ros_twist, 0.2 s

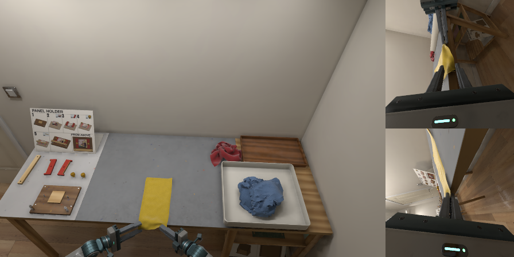R 503 -51 7, 58 78 -25, -40 0 -92, 3. L 504 77 -1, 60 -76 -26, -41 0 -91, 36. Base. Camera -75 -227 1349, 71 3 -70, 5 -100 2

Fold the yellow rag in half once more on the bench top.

right_twist: {linear: {x: -0.002, y: 0.000, z: 0.006}, angular: {x: -0.01, y: 0.01, z: 0.00}}
right_gripper: {position: 0.000}
left_twist: {linear: {x: 0.001, y: 0.001, z: -0.002}, angular: {x: 0.02, y: 0.02, z: 0.00}}
left_gripper: {position: 0.036}
cmd_vel: {linear: {x: 0.000, y: 0.000}, angular: {z: 0.00}}
